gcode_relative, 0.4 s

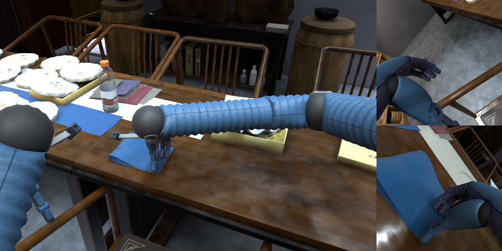R 699 -491 16, 0 0 -100, 25 -97 0, 53, tips 15 8 144, 24 76 142, 6 75 142, -11 75 137. L 776 -96 181, 0 0 -100, -100 0 0, 116, tips 15 27 139, 23 -111 142, 6 -111 142, -11 -111 137. Camera 312 160 652, 33 -77 -55, -92 -39 0

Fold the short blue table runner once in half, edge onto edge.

T1 G91 G1 X0.6 Y1.9 Z0.3 A0.1 B0.2 C0.3 S16.0
T1 M100 (thumb) 0.8 22.4 2.0
T1 M100 (index) -1.6 -10.7 -2.3
T1 M100 (middle) -0.2 -6.1 -1.3
T1 M100 (ring) 0.0 -5.1 0.0
T2 G91 G1 X0.0 Y0.5 Z0.1
